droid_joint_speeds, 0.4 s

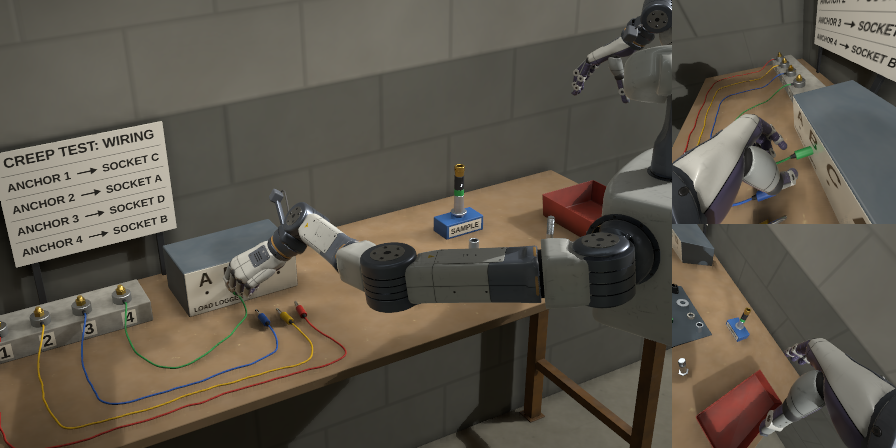R joints 13 85 41 113 92 -107 21, 369 -459 359, 0 0 -100, 100 0 0, 96, tips 15 -12 123, 21 106 124, 4 106 125, -13 107 122, -28 104 102. L joints 82 28 -88 55 41 -64 116, 813 291 76, 46 -20 -86, -40 -91 0, 19, tips 15 -23 124, 15 -71 125, 6 -43 74, -10 -40 66, -21 -39 60. Torso joints 655. Base. Camera -372 1426 1022, 57 -69 -45, -79 -62 -4

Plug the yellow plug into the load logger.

[0.00, 0.00, 0.00, 0.00, 0.00, 0.00, 0.00, 0.00, 0.000, 0.000, 0.000, 0.000, 0.000, 0.000, 0.000, 0.000, 0.000, 0.000, 0.000, 0.000, 0.000, 0.000, 0.000, -0.10, 0.40, -0.06, 0.99, -0.20, -0.39, 0.53, 0.81, 0.000, 0.000, 0.000, 0.000, 0.000, 0.000, 0.000, 0.000, 0.000, 0.000, 0.000, 0.000, 0.000, 0.000, 0.000, 0.000, 0.000, 0.000, 0.000]
